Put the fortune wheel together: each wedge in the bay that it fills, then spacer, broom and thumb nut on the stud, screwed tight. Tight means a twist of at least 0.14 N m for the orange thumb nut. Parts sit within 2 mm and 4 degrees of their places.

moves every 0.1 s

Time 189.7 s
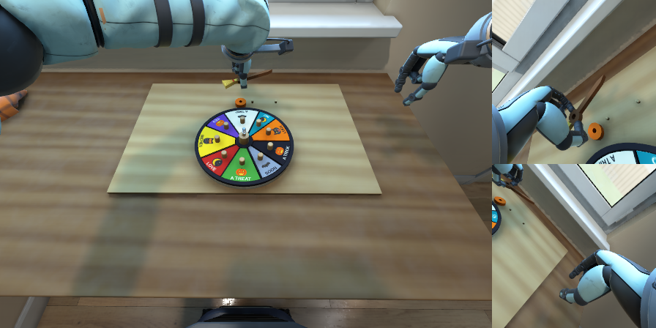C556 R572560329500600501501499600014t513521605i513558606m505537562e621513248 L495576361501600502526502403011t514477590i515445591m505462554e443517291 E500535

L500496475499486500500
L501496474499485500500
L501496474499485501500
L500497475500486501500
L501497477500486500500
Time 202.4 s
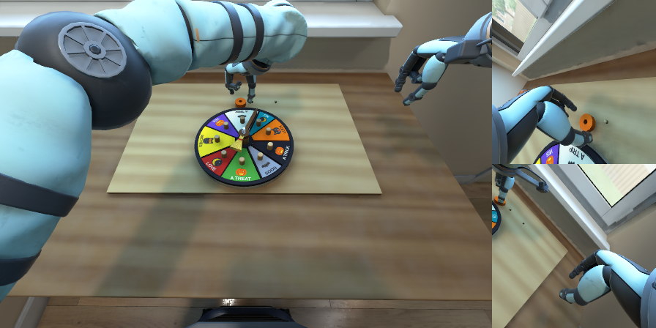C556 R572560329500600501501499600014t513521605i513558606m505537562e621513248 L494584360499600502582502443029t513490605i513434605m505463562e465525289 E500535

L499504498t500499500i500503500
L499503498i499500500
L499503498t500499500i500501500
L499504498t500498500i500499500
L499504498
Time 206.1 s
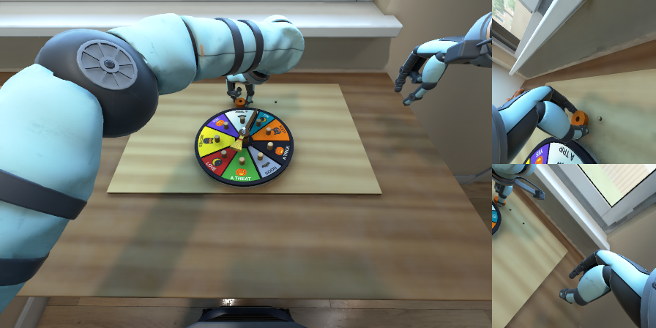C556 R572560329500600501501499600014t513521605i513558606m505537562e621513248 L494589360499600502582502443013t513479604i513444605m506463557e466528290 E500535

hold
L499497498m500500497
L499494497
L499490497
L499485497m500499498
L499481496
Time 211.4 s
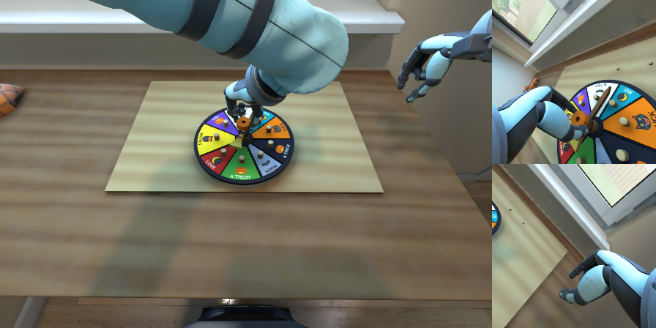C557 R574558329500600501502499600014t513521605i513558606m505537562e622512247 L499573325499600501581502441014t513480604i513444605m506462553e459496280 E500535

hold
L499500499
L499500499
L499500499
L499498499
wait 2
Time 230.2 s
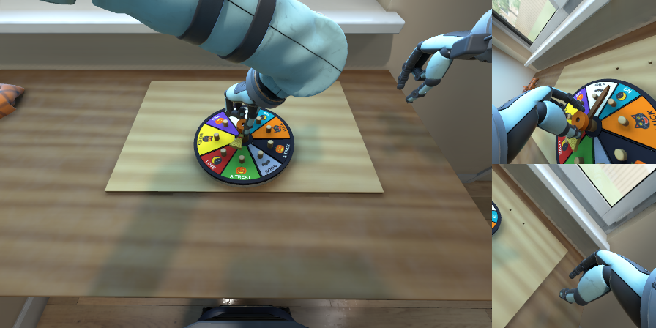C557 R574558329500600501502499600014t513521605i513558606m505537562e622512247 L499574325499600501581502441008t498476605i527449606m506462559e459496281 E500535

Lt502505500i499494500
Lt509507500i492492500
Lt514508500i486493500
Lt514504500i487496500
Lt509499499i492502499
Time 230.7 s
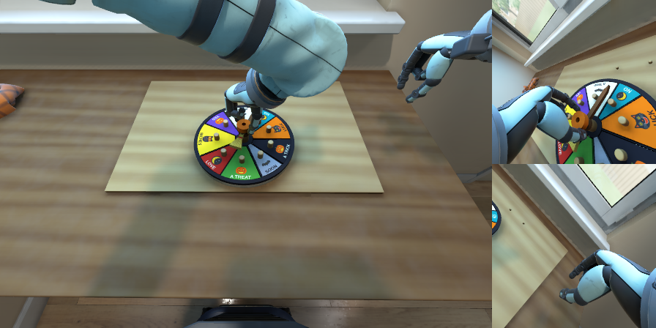C557 R574558328500600501502499600014t513521605i513558606m505537562e622512247 L499574325499600501581502441019t509483605i516440606m506462559e459496281 E500535

Lt504492498i497508498
Lt502488498i500512498
Lt499489498i501511498
Lt498490498
Lt498490498i503510497
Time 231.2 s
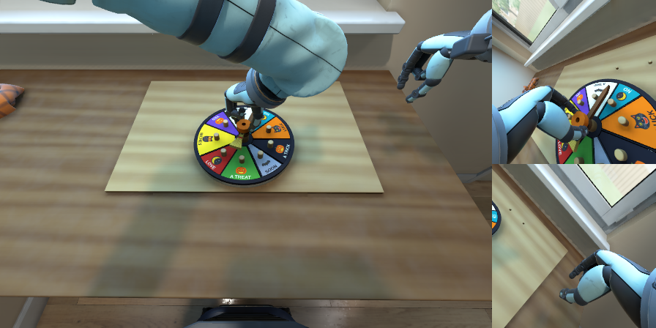C557 R574558329500600501502499600014t513521605i513558606m505537562e622512247 L499574325499600501581502441014t511480604i513444605m506462559e459496280 E500535

Lt497489498
Lt497488498i504511497
Lt497487498i504511497
Lt497487498
Lt498487498i502512497
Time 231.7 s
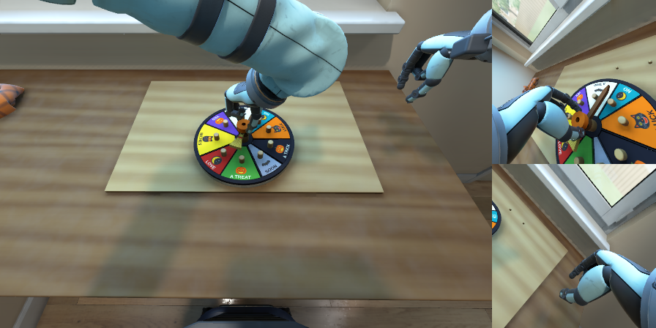C557 R574558328500600501502499600014t513521605i513558606m505537562e622512247 L499574325499600501581502441012t505478604i521446605m506462559e459496281 E500535

Lt499487498
Lt497498500i503501500
Lt496500500i504498500
Lt496502500i504497500
L499499499t500503500i501496500
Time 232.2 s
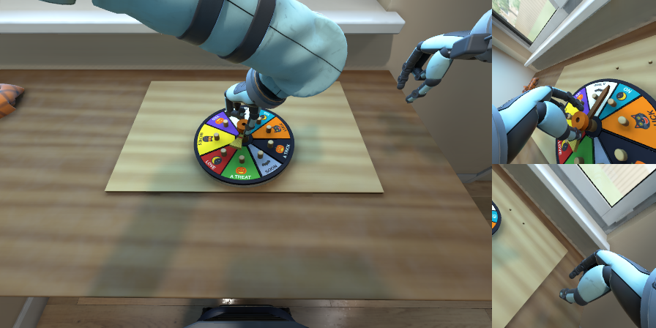C557 R574558329500600501502499600014t513521605i513558606m505537562e622512247 L499574325499600501581502441012t499478604i526446605m506462559e459496281 E500535

Lt506505500i495494500
Lt511506500i489494500
Lt512505500i488496500
Lt509500500i492501500
Lt505494499i496507499
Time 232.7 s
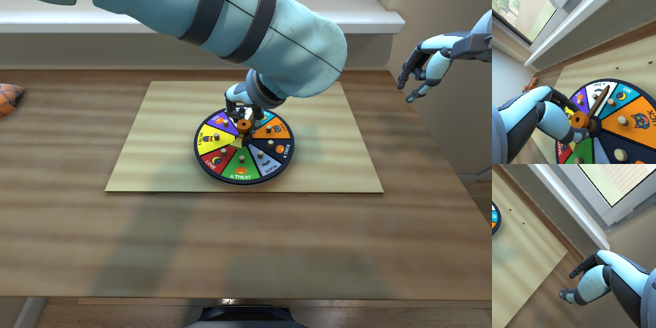C557 R574558328500600501502499600014t513521605i513558606m505537562e622512247 L499574325499600501581502441020t512484605i514441605m506462559e459496281 E500535

Lt502488498i499512498
Lt501488498i500512498
Lt498490498i501510498
Lt498490498i502510498
hold
Lt498490498i503510497
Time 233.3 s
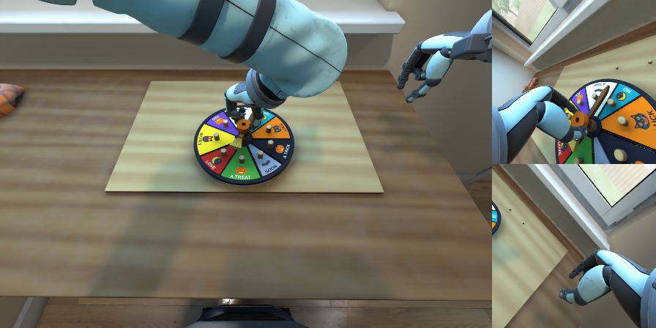C557 R574558328500600501502499600014t513521605i513558606m505537562e622512247 L499574325499600501581502441014t511480604i513444605m506462559e459496280 E500535

Lt498489498
Li503510497
Lt498489498
hold
hold
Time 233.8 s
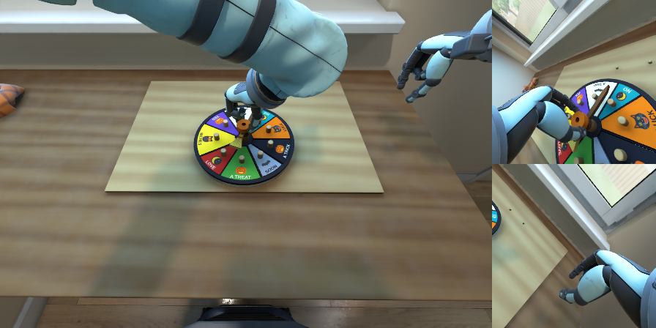C557 R574558328500600501502499600014t513521605i513558606m505537562e622512247 L499574325499600501581502441013t508479604i516445605m506462559e459496281 E500535

Lt499502500i501498500
Lt499504500i502495500
hold
Lt501503500i499497500
Lt503502500i496498500
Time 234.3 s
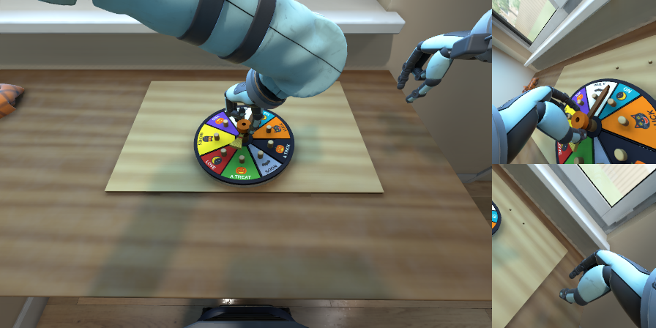C557 R574558328500600501502499600014t513521605i513558606m505537562e622512247 L499574325499600501581502441019t507483604i518440605m506462559e459496281 E500535

Lt505502500i495499500
Lt505500500i496501500
Lt503495500i498505500
Lt502490499i500510499
Lt501487498i501513498
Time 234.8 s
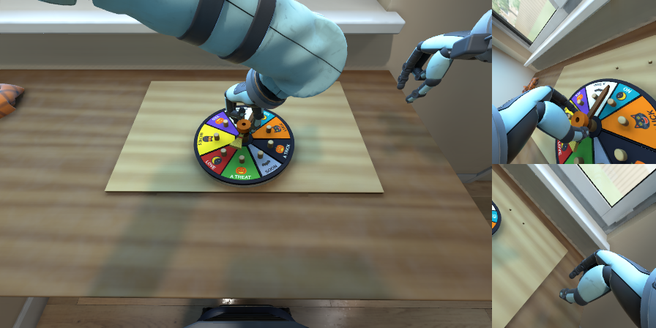C557 R574558328500600501502499600014t513521605i513558606m505537562e622512247 L499574325499600501581502441016t513481604i513443605m506462559e459496281 E500535

Lt498489498
hold
Li502510497
hold
hold
hold
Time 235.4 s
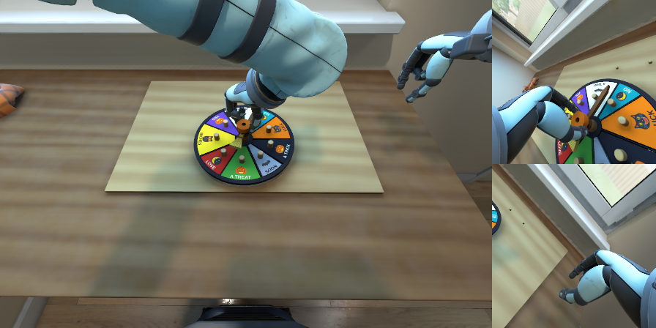C557 R574558328500600501502499600014t513521605i513558606m505537562e622512247 L499574325499600501581502441014t511480605i514445605m506462559e459496280 E500535

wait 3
Lt501491498i501508498
Lt500497499i501502499
Lt500503500i501496500
Lt499504500i500495500
Lt500503500
Lt501502500i499498500
Li499499500
Lt501500500i500499500
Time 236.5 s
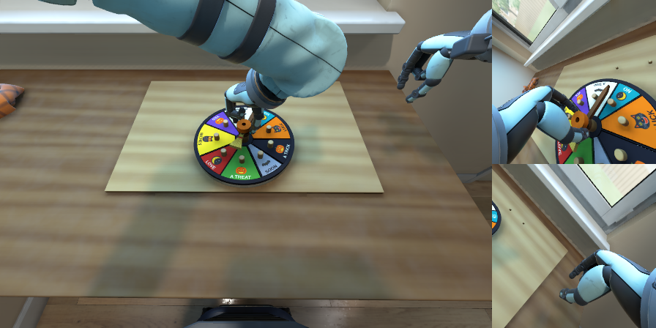C557 R574558328500600501502499600014t513521605i513558606m505537562e622512247 L499574325499600501581502441021t512484604i514439605m506462559e459496281 E500535

Lm500500501
Li499499500m500501503
Lt501499500m500501503
Lt501496500i499503500
Lt501495500i500505500
Lt500495500i500505500
Lt500501500i500506500
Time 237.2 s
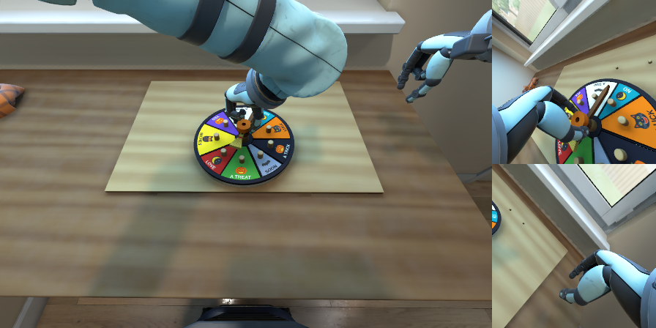C557 R574558328500600501502499600014t513521605i513558606m505537562e622512247 L499574325499600501581502441016t513481605i513442605m506463562e459496281 E500535

Lt500501500i500503500
Lt500496499i500504499
Lt501490498i501507498m500500498
Lt501491498i501506498m500500497
Lt501493499i501505499
Lm500500497
Lm500500497
hold
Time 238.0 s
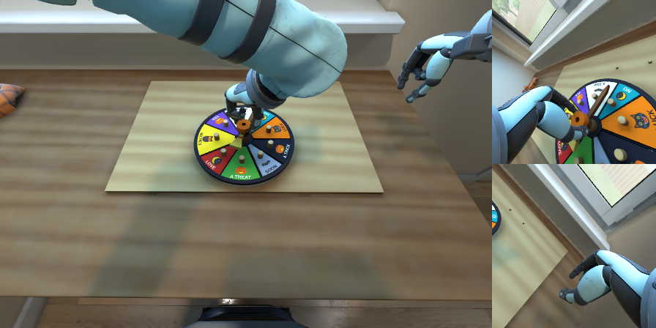C557 R574558328500600501502499600014t513521605i513558606m505537562e622512247 L499574325499600501581502441015t513481604i513444605m506463558e459496281 E500535

Lm500500498
Lt501493499
Li501506499
Lm500500499
hold
Lt501492499i500507498
Lm500499499
hold
hold
Lt501491498i501507498m500500499
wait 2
Li501508498m500500501
Lt500502500i500499500m500500502
Lt500505500i500495500m500500503
hold
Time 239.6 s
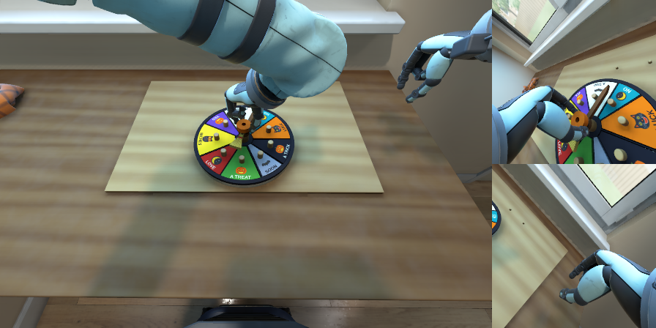C557 R574558328500600501502499600014t513521605i513558606m505537562e622512247 L499574325499600501581502441017t512482605i513442605m506463555e459496281 E500535

Lm500500502
Lm500500502
hold
Lt500497500i500503500
Lt501491499i501509499m500500501
Lt501486498i501514498
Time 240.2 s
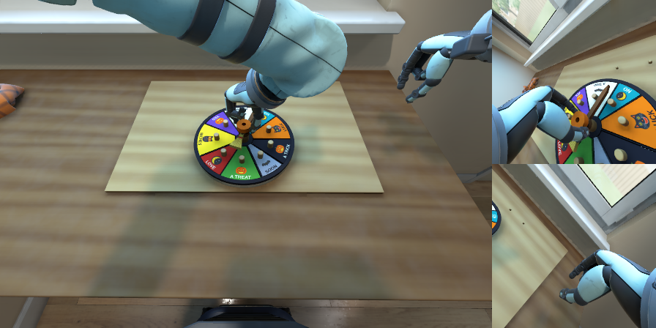C557 R574558328500600501502499600014t513521605i513558606m505537562e622512247 L499574325499600501581502441016t513481604i513443605m506463558e459496281 E500535

Lt498487498i502513497m500500501
hold
Lt497488498i503511497
Lt497488498i504512497
Lt496487498i504512497m500500501
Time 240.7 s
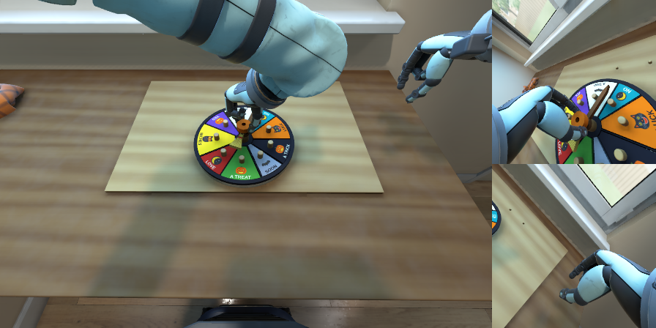C557 R574558328500600501502499600014t513521605i513558606m505537562e622512247 L499574325499600501581502441014t509480605i516445605m506463559e459496281 E500535

Lt496486498i504513497
Lt497485498i503513497
Lt499484498i502513496
Lt501484499i500513497
Lt496496500i503502500
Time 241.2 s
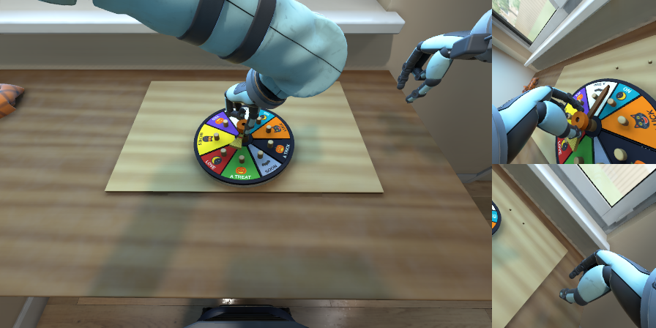C557 R574558329500600501502499600014t513521605i513558606m505537562e622512247 L499574325499600501581502441007t500475605i525450605m506463560e459496281 E500535

Lt496499500i504499500
Lt496502499i504497500
Lt499503500i502496500
Lt505506500i496493500
Lt511508500i489492500
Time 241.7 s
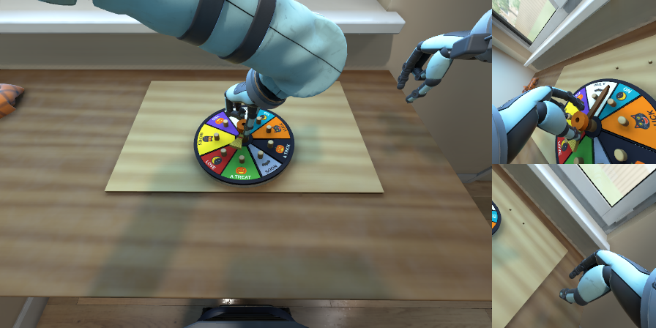C557 R574558328500600501502499600014t513521605i513558606m505537562e622512247 L499574325499600501581502441013t498479605i526444605m506463560e459496281 E500535

Lt515507500i486494500
Lt512503500i489498500
Lt507496499i494505499
Lt503489498i498512498
Lt502486497i501514497
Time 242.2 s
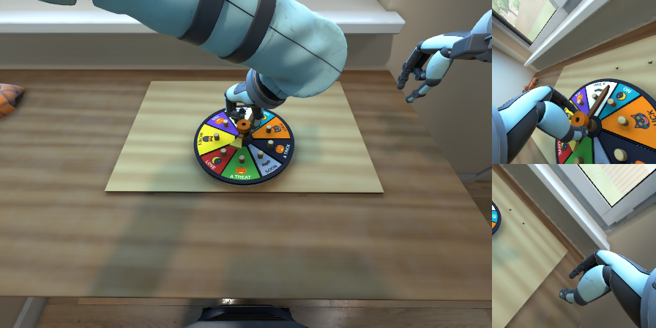C557 R574558328500600501502499600014t513521605i513558606m505537562e622512247 L499574325499600501581502441014t512480604i513444605m506463560e459496281 E500535

Lt499488498
Lt498488498i502511497
Lt497488498i503511497
Lt497487498i504512497
Lt496486498i504512497
Lt497485498i504513497
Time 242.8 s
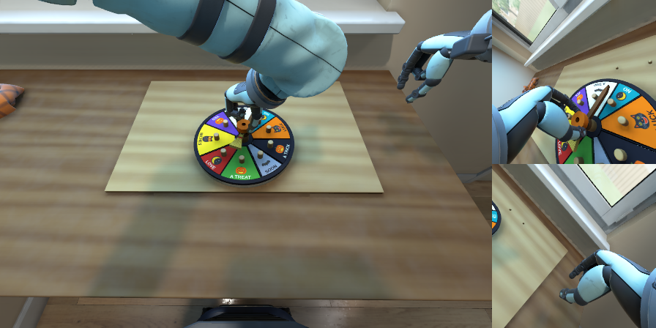C557 R574558328500600501502499600014t513521605i513558606m505537562e622512247 L499574325499600501581502441013t507479605i518445605m506463560e459496281 E500535

Lt498485498i503513497
Lt499484498i501513496
Li499513496
Lt496498500i503501500
Lt495501500i504497501
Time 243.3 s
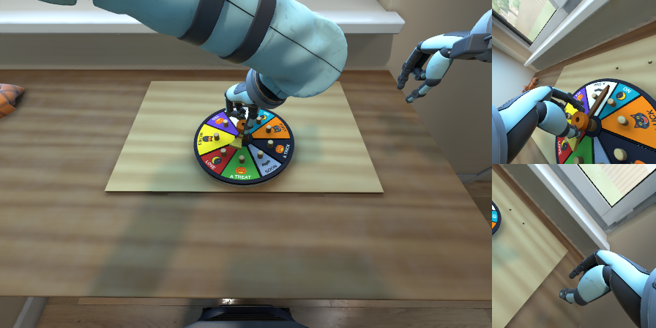C557 R574558329500600501502499600014t513521605i513558606m505537562e622512247 L499574325499600501581502441005t498475605i526451605m506463560e459496281 E500535

Lt497503500i503496500
Lt502505500i499494500
Lt509508500i492492499
Lt514508500i486492500
Lt514505500i487496500
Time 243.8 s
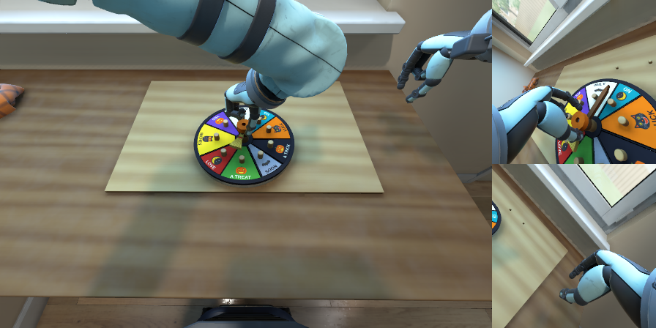C557 R574558328500600501502499600014t513521605i513558606m505537562e622512247 L499574325499600501581502441017t503482605i521441605m506463560e459496281 E500535

Lt509499500i491502500
Lt505491499i497509499
Lt502486498i500514498
Lt499487497i502512497
Lt498488497
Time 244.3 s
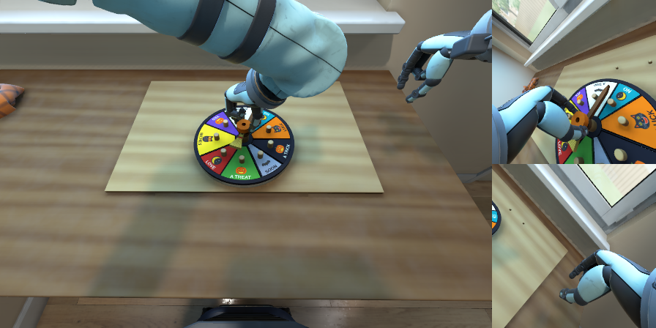C557 R574558328500600501502499600014t513521605i513558606m505537562e622512247 L499574325499600501581502441014t511480605i513444605m506463560e459496281 E500535

Li503511497
Lt497488498i504512497
Lt496487498i504512497
Lt496486498i504513497
Lt498485498i503513497
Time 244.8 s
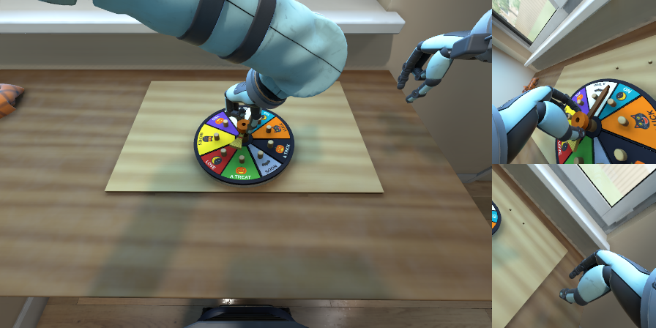C557 R574558328500600501502499600014t513521605i513558606m505537562e622512247 L499574325499600501581502441012t504479605i520446605m506463560e459496281 E500535

Lt499484498i502513496
Li500513497
Lt496497500i503502500
Lt496500500i504499500
Lt495502500i503497500
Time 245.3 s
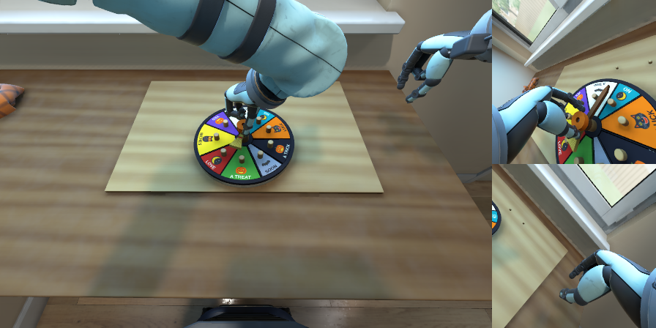C557 R574558329500600501502499600014t513521605i513558606m505537562e622512247 L499574325499600501581502441007t497476605i527449605m506463560e459496281 E500535

L499499499t500504500i501495500
Lt506507500i494492500
Lt513508500i488492500
Lt515507500i486494500
Lt511502500i490499500
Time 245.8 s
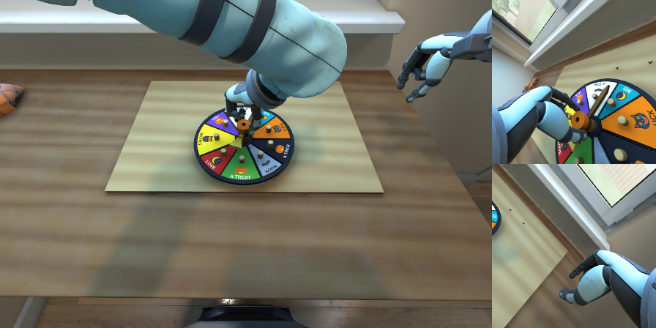C557 R574558328500600501502499600014t513521605i513558606m505537562e622512247 L499574325499600501581502441020t509484605i516440606m506463560e459496281 E500535

Lt506494499i495507499
Lt502487498i499513498
Lt502486497i501513497
Lt498488498i502512497
Li503511497
Lt497488498i504512497
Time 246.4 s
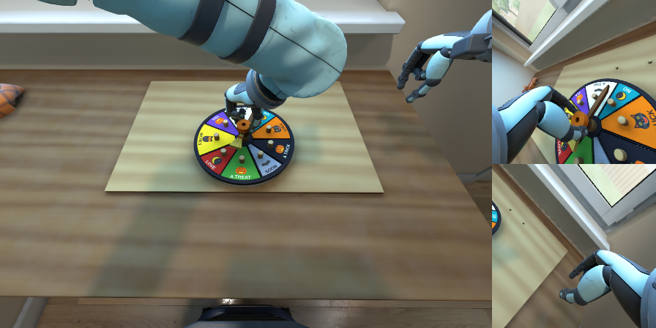C557 R574558328500600501502499600014t513521605i513558606m505537562e622512247 L499574325499600501581502441014t511480605i514444605m506463560e459496281 E500535

Lt496487498i504512497
Lt496486498i504513497
Lt497485498i503513496
Lt499484498i502513496
Lt500484498i500513496
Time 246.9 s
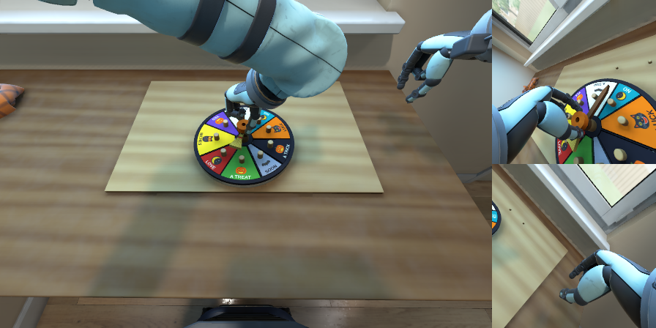C557 R574558328500600501502499600014t513521605i513558606m505537562e622512247 L499574325499600501581502441009t502477605i522448605m506463560e459496281 E500535

hold
Lt496499500i504501500
Lt495502499i504498500
Lt497503500i503496500
Lt503506500i498493500
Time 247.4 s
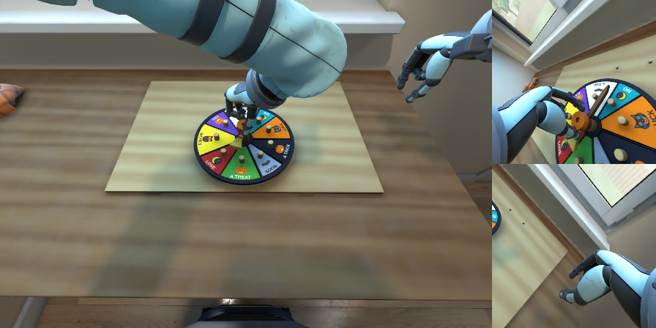C557 R574558329500600501502499600014t513521605i513558606m505537562e622512247 L499574325499600501581502441008t495476604i528448605m506463560e459496281 E500535

Lt510508500i491492500
Lt515508500i486493500
Lt513504500i488497500
Lt508497499i493504499
Lt504490499i498511499
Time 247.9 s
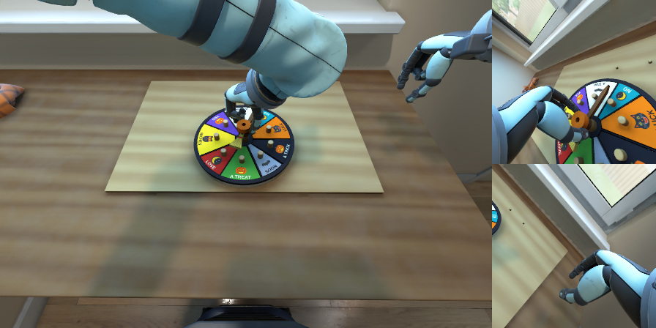C557 R574558328500600501502499600014t513521605i513558606m505537562e622512247 L499574325499600501581502441019t511483605i514441605m506463560e459496281 E500535

Lt502486498i500514498
Lt499488498i502512498
Lt498489498
L499499499t497488498i503511497
Li504512496
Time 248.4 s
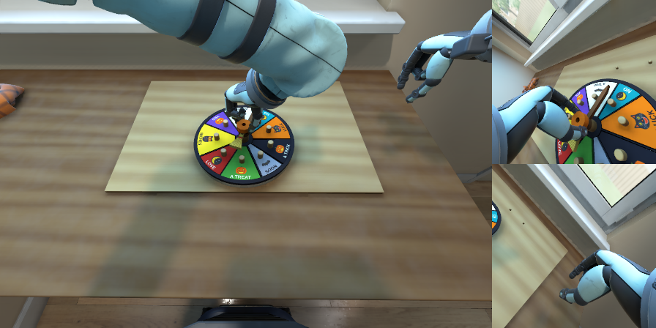C557 R574558328500600501502499600014t513521605i513558606m505537562e622512247 L499574325499600502581502441014t510480605i514445606m506463560e459496281 E500535

Lt497486497i504512496
Lt497485498i504513497
Lt498485498i502513497
Lt500484499i501513497
Lt501485499i499513497
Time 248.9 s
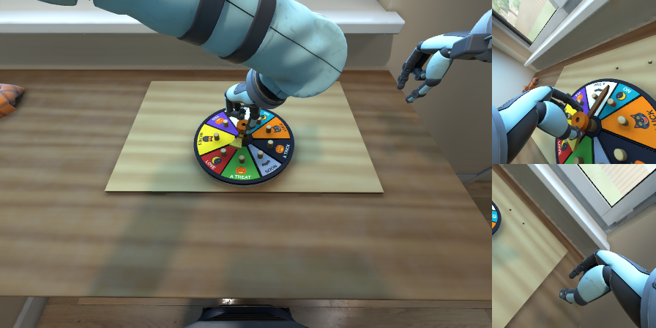C557 R574558329500600501502499600014t513521605i513558606m505537562e622512247 L499574325499600501581502441008t501476605i523448606m506463560e459496281 E500535

Lt496498500i503501500
Lt495501500i504498500
Li504497500
Lt501504500i500495500
Lt508507500i494493500
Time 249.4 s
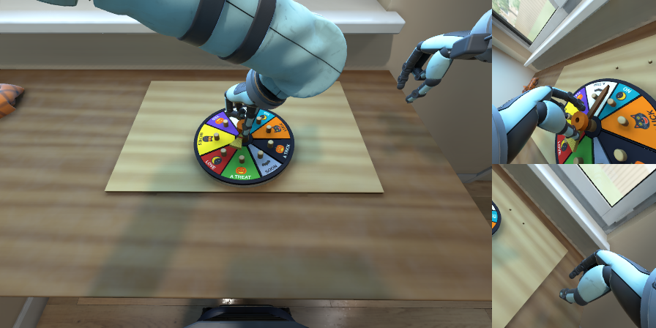C557 R574558329500600501502499600014t513521605i513558606m505537562e622512247 L499574325499600501581502441009t496476604i528447606m506463560e459496281 E500535

Lt514509500i487492499
Lt514507500i486494500
Lt510500499i491500499
Lt505492499i496508499
Lt503487498i500514498
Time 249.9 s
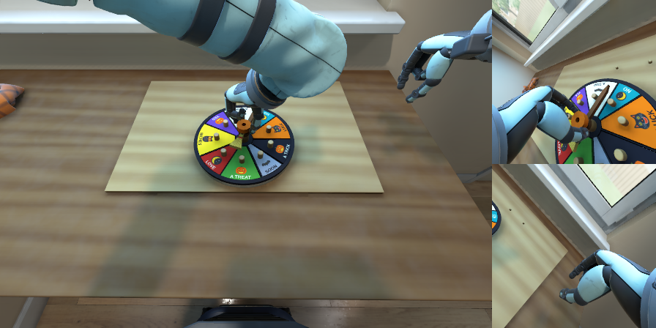C557 R574558328500600501502499600014t513521605i513558606m505537562e622512247 L499574325499600501581502441017t512482604i513442605m506463560e459496281 E500535

Lt499487498i501513498
Li502511497
Lt498488498i503511497
Lt497488498
Lt497487498i504512497
